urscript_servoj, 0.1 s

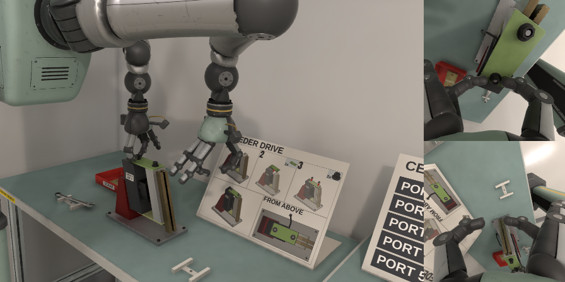R joints 119 77 -129 138 -78 -4 -16, 332 -349 263, 0 0 -100, -96 26 0, 30, tips 0 -25 129, 23 99 132, 0 23 131, -23 102 129. L joints 110 -3 -127 119 -47 1 -126, 345 -12 207, 0 0 -100, -88 -47 0, 22, tips 0 21 129, 23 -103 129, 0 -19 130, -23 -103 129. Torso joints 850. Base. Camera -307 -938 598, 70 66 -28, 70 -71 6
servoj([2.0693, 1.3451, -2.2549, 2.4125, -1.3642, -0.0745, -0.2825]) # right
rq_move(194) # right
set_thumb([0.000, -0.025, 0.129]) # right
set_index([0.023, 0.099, 0.132]) # right
set_middle([0.000, 0.023, 0.131]) # right
set_ring([-0.023, 0.102, 0.129]) # right
servoj([1.9280, -0.0583, -2.2183, 2.0856, -0.8258, 0.0147, -2.1959]) # left
rq_move(210) # left
set_thumb([0.000, 0.021, 0.129]) # left
set_index([0.023, -0.103, 0.129]) # left
set_middle([0.000, -0.019, 0.130]) # left
set_ring([-0.023, -0.103, 0.129]) # left
set_torso([0.850])
set_base([0.000, 0.000, 0.0000])

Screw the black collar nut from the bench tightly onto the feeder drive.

servoj([2.0651, 1.3448, -2.2573, 2.4105, -1.3601, -0.0793, -0.2848]) # right
set_index([0.023, 0.103, 0.128]) # right
set_ring([-0.023, 0.103, 0.130]) # right
servoj([1.8830, -0.0328, -2.1836, 2.0786, -0.8836, -0.0045, -1.7637]) # left
rq_move(211) # left
set_thumb([0.000, 0.020, 0.129]) # left
set_index([0.023, -0.102, 0.130]) # left
set_ring([-0.023, -0.102, 0.129]) # left
set_torso([0.852])
